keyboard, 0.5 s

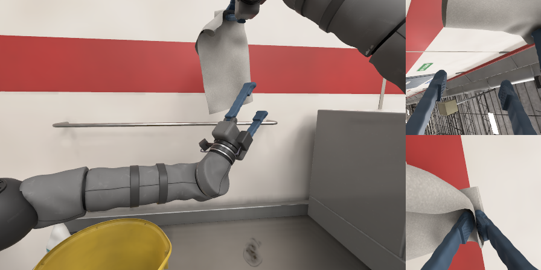R 86 -265 610, -11 -11 99, 1 -99 -10, 2. L 141 -6 520, 53 -67 52, -49 -74 -46, 84. Head -7 9. Camera 605, 0 16 99, 100 0 0

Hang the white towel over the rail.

R> x2 L> a13 f11 w29 k3 q17 j3
